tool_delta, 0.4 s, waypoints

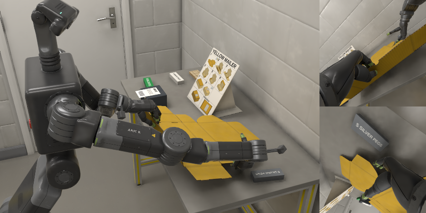R 300 912 1177, -11 14 98, 2 99 -13, 96, tips 15 -12 123, 21 106 124, 4 106 125, -13 107 121, -28 104 102. L -41 824 1245, 39 91 11, -88 40 -25, 0, tips 16 -39 124, 21 -51 126, 5 -50 125, -12 -48 122, -28 -49 109. Base. Camera 1802, -1 51 86, 100 3 0

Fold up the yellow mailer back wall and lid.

R500499507500500500500i500500500m500500501r500501501l500500500 L500500500500500500500t502470485i498519491m500507496r500505497l500500500 B500500500
